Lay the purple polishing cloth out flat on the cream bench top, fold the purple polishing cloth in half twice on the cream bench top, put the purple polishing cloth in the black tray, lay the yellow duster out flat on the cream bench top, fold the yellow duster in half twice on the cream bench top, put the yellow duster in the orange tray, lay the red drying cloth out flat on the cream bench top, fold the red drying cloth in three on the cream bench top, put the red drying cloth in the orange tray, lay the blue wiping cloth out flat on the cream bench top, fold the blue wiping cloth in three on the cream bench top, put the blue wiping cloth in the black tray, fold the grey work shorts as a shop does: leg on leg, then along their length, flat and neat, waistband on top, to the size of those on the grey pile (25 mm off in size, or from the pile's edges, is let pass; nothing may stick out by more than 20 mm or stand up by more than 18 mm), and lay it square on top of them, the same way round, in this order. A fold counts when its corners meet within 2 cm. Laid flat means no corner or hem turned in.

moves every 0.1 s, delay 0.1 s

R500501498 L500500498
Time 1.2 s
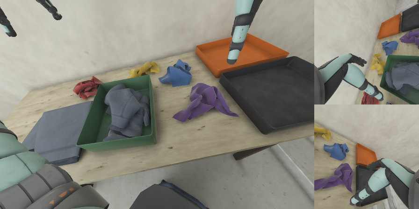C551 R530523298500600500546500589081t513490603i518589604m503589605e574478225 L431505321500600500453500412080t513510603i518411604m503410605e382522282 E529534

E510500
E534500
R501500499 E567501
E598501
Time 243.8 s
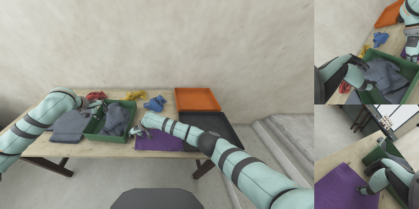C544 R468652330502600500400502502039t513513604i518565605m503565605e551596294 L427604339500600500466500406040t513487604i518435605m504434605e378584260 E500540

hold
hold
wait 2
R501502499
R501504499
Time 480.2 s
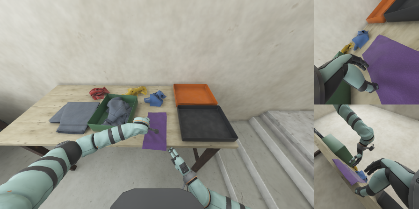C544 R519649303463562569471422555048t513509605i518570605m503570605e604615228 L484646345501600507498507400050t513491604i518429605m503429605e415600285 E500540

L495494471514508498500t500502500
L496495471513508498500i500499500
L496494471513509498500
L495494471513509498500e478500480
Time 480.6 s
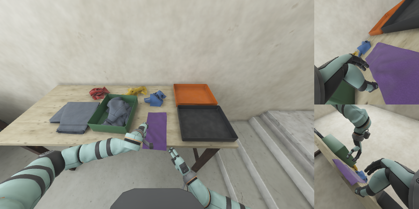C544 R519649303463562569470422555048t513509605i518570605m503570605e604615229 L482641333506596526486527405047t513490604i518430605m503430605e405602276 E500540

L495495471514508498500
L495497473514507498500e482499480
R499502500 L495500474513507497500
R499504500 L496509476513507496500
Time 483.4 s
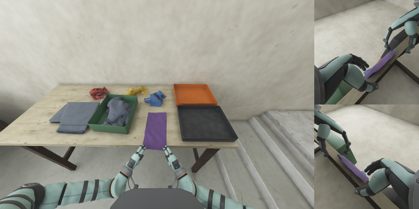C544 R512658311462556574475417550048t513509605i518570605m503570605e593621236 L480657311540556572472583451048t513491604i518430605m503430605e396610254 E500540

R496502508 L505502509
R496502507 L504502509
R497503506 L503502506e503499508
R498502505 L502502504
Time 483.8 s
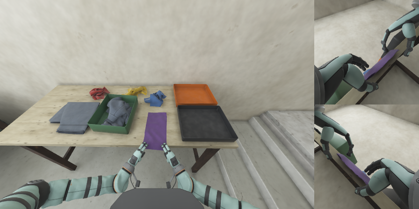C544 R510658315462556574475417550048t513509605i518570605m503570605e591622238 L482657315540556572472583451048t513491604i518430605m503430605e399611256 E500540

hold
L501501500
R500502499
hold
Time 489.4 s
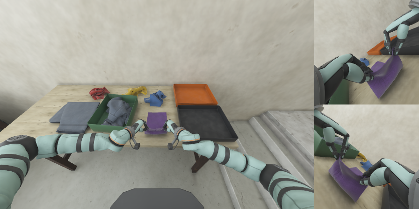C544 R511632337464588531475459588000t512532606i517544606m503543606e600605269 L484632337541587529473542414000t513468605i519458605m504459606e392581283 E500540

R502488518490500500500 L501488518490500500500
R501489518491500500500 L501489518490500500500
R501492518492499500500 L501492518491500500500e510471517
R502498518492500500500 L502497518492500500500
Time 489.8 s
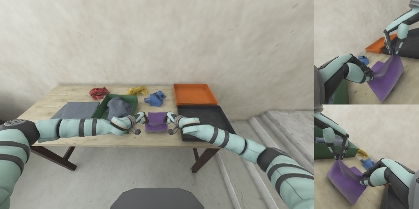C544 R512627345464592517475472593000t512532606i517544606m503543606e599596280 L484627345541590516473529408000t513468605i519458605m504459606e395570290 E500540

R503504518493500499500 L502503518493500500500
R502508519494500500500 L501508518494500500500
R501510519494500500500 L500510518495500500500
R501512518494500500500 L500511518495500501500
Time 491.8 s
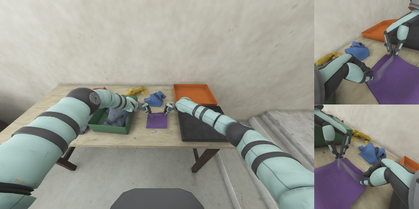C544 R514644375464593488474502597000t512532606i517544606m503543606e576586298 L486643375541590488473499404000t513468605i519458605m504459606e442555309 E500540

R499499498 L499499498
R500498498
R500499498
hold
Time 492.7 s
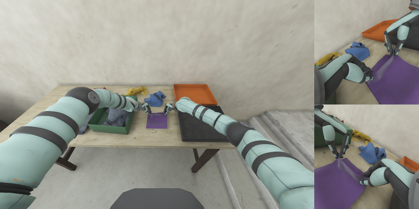C544 R514644375464592488474503597000t512532606i517544606m503543606e576586298 L486643375541590488473499404000t513468605i519458605m504459606e442555309 E500540

R500506505499500500500 L500507506499500499500
R500507506 L501507507
R500508506499500499500 L501508507
R500507506 L501508507500500500500
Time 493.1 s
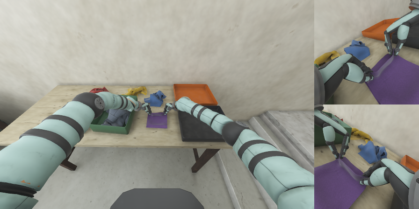C544 R514646377464592486474504597000t512532606i517544606m503543606e571586299 L486646378542590486473498404000t513468605i519458605m504459606e445561308 E500540

R500507506499500500500 L500508507499500500500
R500507505 L500507506
R500506504 L501506504
R500504502 L500504502500500500500
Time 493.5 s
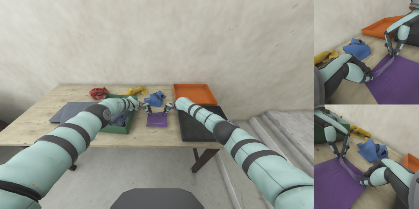C544 R514649380464592485474506596000t512532606i517544606m503543606e564586300 L487649381542590485472497404000t513468605i519458605m504459606e448572305 E500540

R500501500500501499500
hold
R500500499500500500500
R500501499
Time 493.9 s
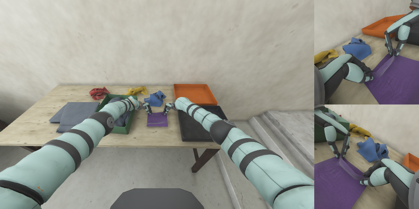C544 R514650381464592485475506597000t512532606i517544606m503543606e561586300 L487650382542590485472496404000t513468605i519458605m504459606e449577303 E500540

hold
hold
R500499500i500490496 L501499501i497508496
R500498502t501509497i500496498m500500498e496496503 L501498502t500492497i498502499m500499499e505516493
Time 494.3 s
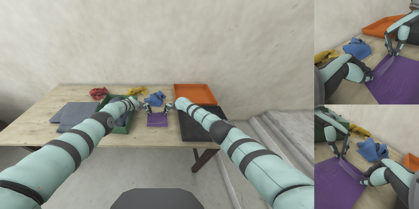C544 R514650381464592485475506597000t512532606i517544606m503543606e561586300 L487650382542590485472497404000t513468605i519458605m504459606e449577303 E500540

R501498502t501497499i500507500m500509499 L500497501t500504499i499491501m499489500e503510495
R501497501t500490499i500515500m500514500 L499496500t501510499i500484500m500487499
R500497500t500488499i500517500m500513500 L499497499t501511499i500484500m500486500
R499497501i500510499 L499497500i500486499e501502499
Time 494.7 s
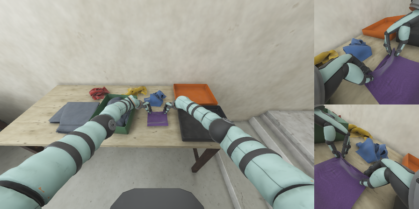C544 R514649382464592485475506597007t513530605i518549606m503550606e559584301 L487648383542590485472497404007t512471604i517452607m503450605e450580302 E500540

R500497501t500496499 Lt500504500i500495499
R500498501t500499500i500499500
hold
hold
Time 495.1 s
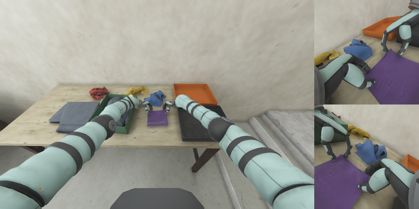C544 R514648383464592485475506596025t513521604i518558605m503558605e558583301 L487647383542590485472497404025t513480604i517442605m504442605e450581301 E500540

hold
R500497500 L500497500
R501492501 L500493501
R501488502 L500489503
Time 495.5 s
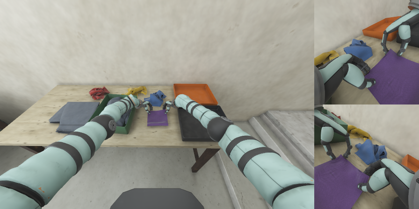C544 R514647383464592485475506597025t513521605i518558606m503558605e558583302 L487647384542590485472497404025t513480604i517442605m504442605e450580302 E500540

R500485502 L499486504501500500500e496483507
R501484499502500500500 L497486501502500500500
R502484495505500500500 L497484495504500500500e471451516
R503484492505500500500 L497483492505500500500
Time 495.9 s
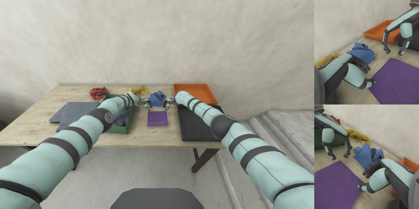C544 R515641384465592486475505597025t513521605i518558606m503558605e563581302 L486642386542590486473498404025t513480604i517442605m504442605e447571305 E500540

R503484492505500500500 L498482492505500500500
R503484492505500501500 L497484492505500500500
R503485492505500501500 L497485492505501500500
R502488494504500500500 L497489494503501500500
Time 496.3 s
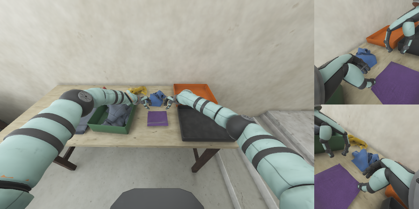C544 R516633382464593495475496597025t513521605i518558606m503558605e578579301 L485633383542591495473507404025t513480604i517442605m504442605e433554308 E500540

R501492496502500500500 L498492496502500500500
L499496497
R500500498
hold
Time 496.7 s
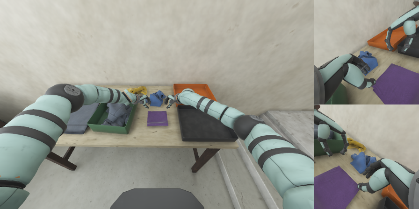C544 R517630381465593498475493597025t513521605i518558606m503558605e581578300 L484630382541591498473510404025t513480604i517442605m504442605e430552308 E500540

R500500499
R500500499501499500500t500498500i500502500m500502500 Lt500503500i500497500m500497500
R499500498501497499500t500493500i500508500m500507500 L498499497502501501500t500509500i500491500m500491500
R498501496501494497500t500487500i500513500m500512500 L497498494503502502500t500511500i500489500m500489500
R496501494502490496500t500484500i500516500m500516500 L496497492503503504500
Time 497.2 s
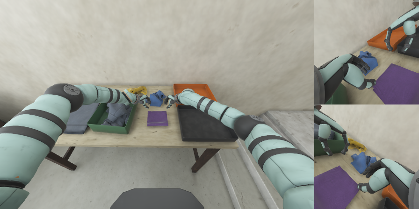C544 R516630380465594497473493596030t512519605i518560606m503561606e581578300 L484630381541591498472511405032t513483604i517438605m504438605e430551308 E500540

R495501493503488495500t500484500i500515500m500515500 L494496490504504505500
R495501492503487494500 L494496489505504506500
R495502492503486494500i500504499 L494496489505504506500
R495502492503486494500 L495496489504504505500
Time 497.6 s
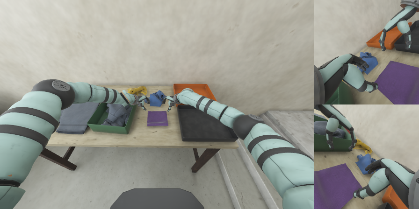C544 R515630378473596496456492590066t512500605i518579606m503578606e580578300 L482628378534594502466514407048t513491604i517430605m504430605e425547307 E500540

R495502492503487494500 L495495490504504505500
R495502492503487494500 L494496490504504506500
R495502492503486494500 L494496489505504506500
R495501492503486494500 L495496488505504506500
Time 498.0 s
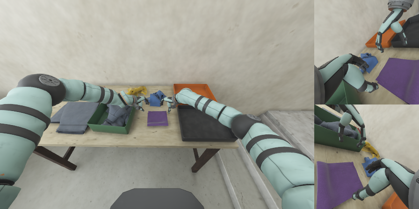C544 R513631375483598496438493578069t512498605i518580605m503580606e578578301 L479626374526596507459518410048t513491604i517430605m504430605e422542306 E500540

R495502491502487494500 L495496488504504506500
R495503491502487494500 L495495489504504505500
R495503491503487494500 L494496489505504505500
R495502491503487495500 L495496488505504506500
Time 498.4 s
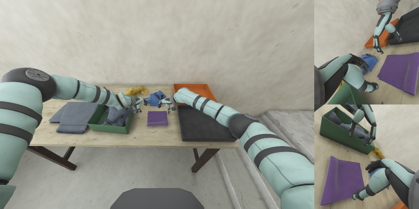C544 R511632371494600498421497561069t512498605i518580605m503580606e576578302 L476624368517597514452521415048t513491604i517430605m504430605e418537304 E500540

R495503491503486495500 L494496488504503505500
R494507489502486497500 L492496486504502502500
R492512486500485499500 L489494485505502499500
R491514484500485499500 L487494484505502497500
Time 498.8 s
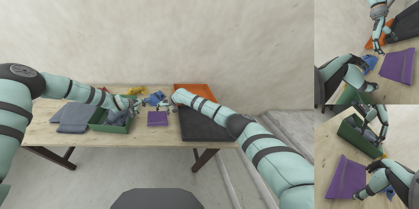C544 R509634368500600501411500545069t512498605i518580605m503580606e574579302 L473622364513597520447523418048t513491604i517430605m504430605e414534302 E500540

R491513484500485500500 L486494484505501496500e472506487
R492513485500485500500 L487494484505501496500
R492514485500485500500 L489494484506501496500
R492514485500486500500 L488494484506501496500
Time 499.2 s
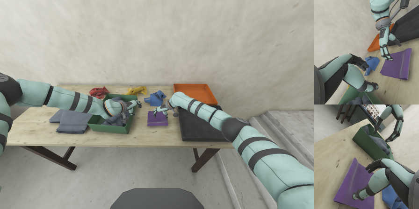C544 R505640361500600501403500523069t512498605i518580605m503580606e571583301 L468618357518595527447533422048t513491604i517430605m504430605e402536296 E500540

R492513485500486500500 L487494484505501496500
R494511488500488500500 L489495486504501497500
R496507491500492500500 L493496490503501498500
R499504495500496500500 L497498495
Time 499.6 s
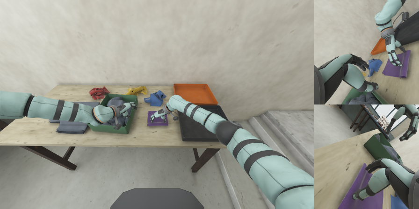C544 R502645356500600501400500502069t512498605i518580605m503580606e567586300 L463615351523591535448541425048t513491604i517430605m504430605e391540289 E500540

L500500498500500499500
hold
hold
R500500499
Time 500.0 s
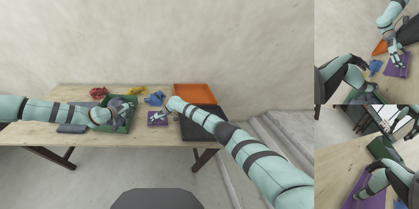C544 R501646354500600501400500499069t512498605i518580605m503580606e566587299 L462614350524590535449543426048t513491604i517430605m504430605e389541287 E500540

hold
L501501499
hold
L501501499
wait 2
R500501499
R500503498
R501504497499500499500
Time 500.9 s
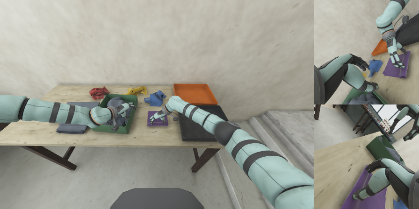C544 R501646355500600501400500499069t512498605i518580605m503580606e566587299 L462615350524590535449543426048t513491604i517430605m504430605e389541287 E500540

R501504497
R500504497e501498500
R500504496
R501504495
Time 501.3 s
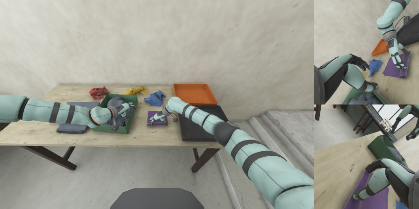C544 R501648354501600500400501499069t512498605i518580605m503580606e566587299 L462615350524590535449543426048t513491604i517430605m504430605e389541287 E500540

R501503495
R500503495
R500503495
R500504495
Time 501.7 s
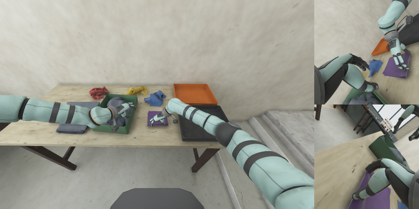C544 R501649352501600500400501499069t512498605i518580605m503580606e567588299 L462615350524590535449543426048t513491604i517430605m504430605e389541287 E500540

R501504495
R501504495
R501504495
R500504496
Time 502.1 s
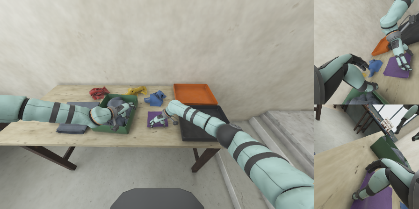C544 R501650350501600500400501499069t512498605i518580605m503580606e568589298 L462615350524590535449543426048t513491604i517430605m504430605e389541287 E500540

R500503497
R500502498
hold
hold
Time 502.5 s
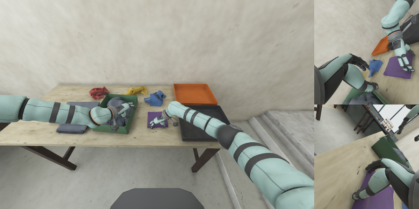C544 R501651349501600500400501499069t512498605i518580605m503580606e568590297 L462615350524590535449543426048t513491604i517430605m504430605e389541287 E500540

hold
R501497500
R500493501
R500491504
R500490507500501501500
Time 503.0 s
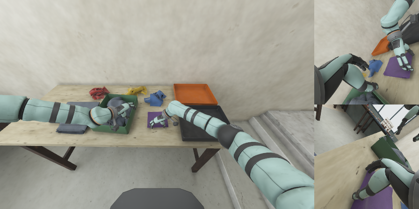C544 R501650349501600500400501499069t512498605i518580605m503580606e569589298 L462615350524590535449543426048t513491604i517430605m504430605e389541287 E500540

R500491509
R500493511
R500495513
R501497514
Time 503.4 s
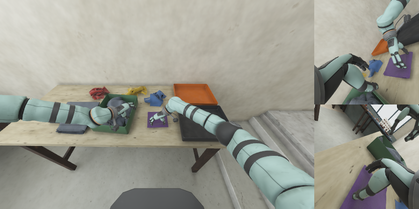C544 R501646354500600500400500500069t512498605i518580605m503580606e566586300 L462615350524590535449543426048t513491604i517430605m504430605e389541287 E500540

R501500513
R500502513
R501503510501500499500
R501502507
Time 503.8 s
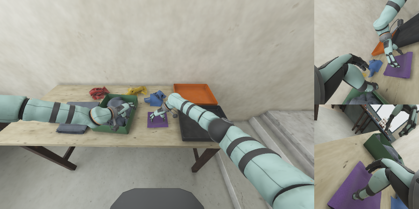C544 R501645360500600499400500500069t512498605i518580605m503580606e558584301 L462615350524590535449543426048t513491604i517430605m504430605e389541287 E500540

hold
R500501500
hold
hold
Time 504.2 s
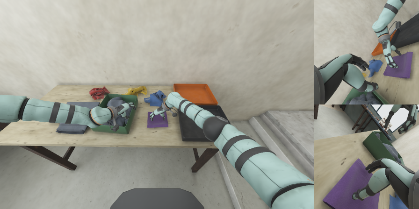C544 R501646362501600500400501499069t512498605i518580605m503580606e554582302 L462615350524590535449543426048t513491604i517430605m504430605e389541287 E500540

hold
hold
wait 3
R502507500
R502514500500499501500
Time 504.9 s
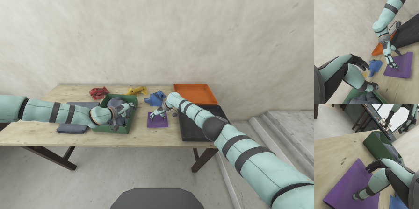C544 R501646362501600500400501499069t512498605i518580605m503580606e554582302 L462615350524590535449543426048t513491604i517430605m504430605e389541287 E500540

R500514498e477496498
R500511497
hold
R501502498
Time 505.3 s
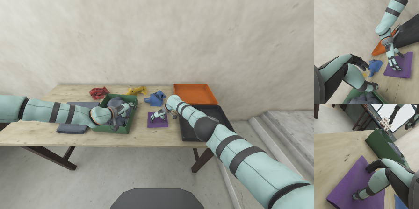C544 R502652362500600500400500499069t512498605i518580605m503580606e545581301 L462615350524590535449543426048t513491604i517430605m504430605e389541287 E500540

hold
hold
R500500499
hold
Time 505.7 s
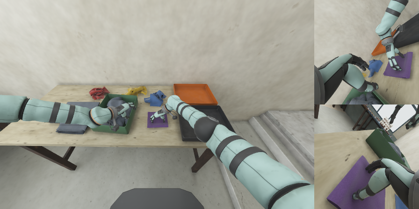C544 R502652362500600500400500499069t512498605i518580605m503580606e545581301 L462615350524590535449543426048t513491604i517430605m504430605e389541287 E500540

hold
R501501499
R501502499
R500502498
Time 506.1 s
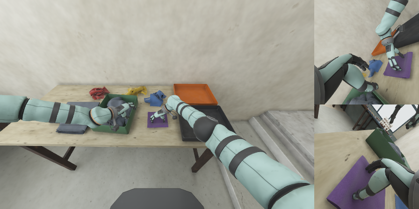C544 R501652362500600500400500499069t512498605i518580605m503580606e544581301 L462615350524590535449543426048t513491604i517430605m504430605e389541287 E500540

R501502498
R501502498
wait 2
Rt501501499
Rm501501499
hold
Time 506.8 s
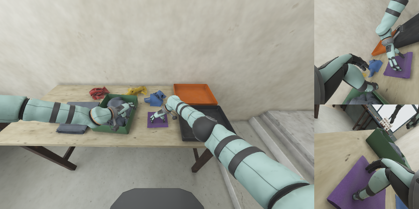C544 R501652362500600500400500499069t512498604i518580605m503580605e543581301 L462615350524590535449543426048t513491604i517430605m504430605e389541288 E500540

Rt501501500
Rt501502501
hold
R501501497m500500501
R501502494
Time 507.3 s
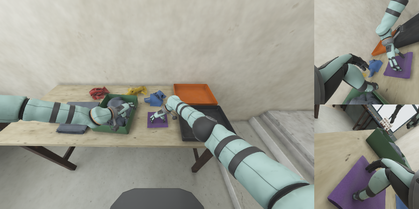C544 R501652362500600500400500499069t512498604i518580605m504580604e543581301 L462615350524590535449543426048t513491604i517430605m504430605e389541288 E500540

R501502491
R501502487t502501500
R501502485
R501502485m500499500
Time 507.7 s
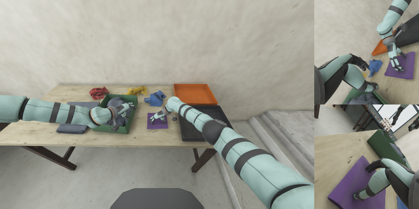C544 R501652359500600501400500499068t512499604i518580605m503581605e555586300 L462615350524590535449543426048t513491604i517430605m504430605e389541287 E500540

R501502486
R501502486
R501502486
R500502486t501500501
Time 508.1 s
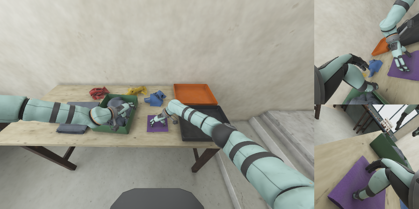C544 R501652353500600501400500499068t513499604i518580605m503580605e564589298 L462615350525590535449543426048t513491604i517430605m504430605e389541288 E500540

R501502486
R501502486
R500502486
R500502486
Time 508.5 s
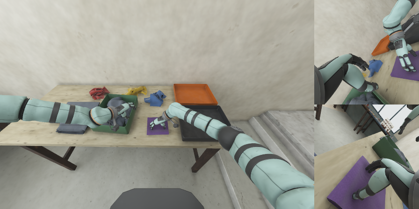C544 R502652348500600501400500499069t513498605i518580605m503580605e570591297 L462615350524590535449543426048t513491604i517430605m504430605e389541288 E500540

R501502486
R501502485
R501502485
R500502486
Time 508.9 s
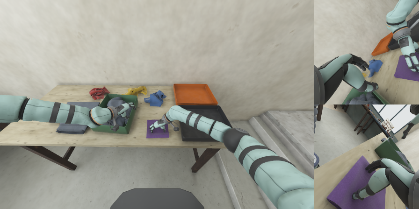C544 R502652342500600501400500499069t513498605i518580605m503580605e575592295 L462615350524590535449543426048t513491604i517430605m504430605e389541288 E500540

R500502486t502501500
R500502486m501500501
R501502486
R501502486t501501499
